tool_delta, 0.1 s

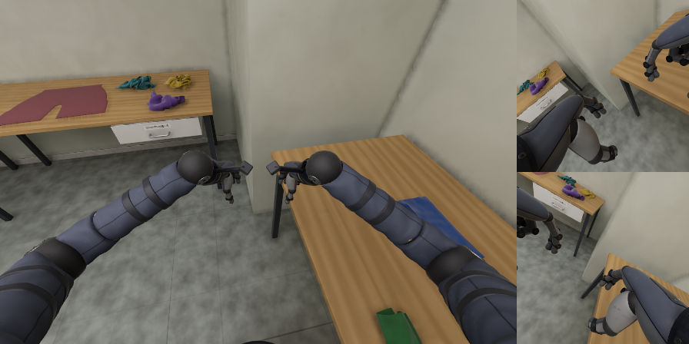R 84 499 419, -15 99 -1, -8 0 100, 62, tips 15 8 124, 23 85 126, 6 85 125, -10 40 66, -21 39 60. L -77 499 420, 15 99 -2, -9 0 -100, 62, tips 15 -8 124, 24 -85 125, 6 -85 125, -9 -40 66, -21 -39 60. Base. Head 0 45. Camera 686, 0 71 71, 100 0 0

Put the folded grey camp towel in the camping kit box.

R500499499500500500500t500500500i500500500m500500500r500500500l500500500 L501501499500500500501t500500500i500499500m500500500r499500499l500500500 B502500488
